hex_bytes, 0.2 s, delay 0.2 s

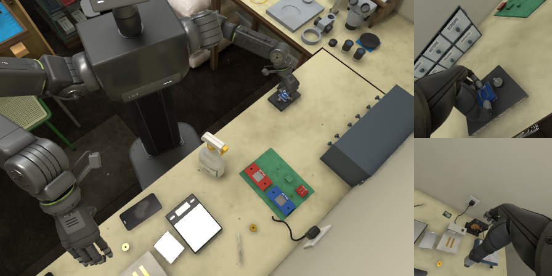R -221 620 81, 0 100 0, 44 0 -90, 81, tips 13 -10 103, 18 89 104, 3 89 105, -11 90 102, -24 88 86. L 339 1063 708, 0 100 0, -65 0 76, 19, tips 14 -17 91, 14 -60 92, 5 -38 53, -8 -35 47, -18 -35 43. Base. Camera 1903, 0 90 43, 100 0 0

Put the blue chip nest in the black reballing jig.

8008008008008008000008008008008008008008008008008008008008008008007FF7F97FE800800800B2F7FE8208018007F2800800800800800800800800800800800800800
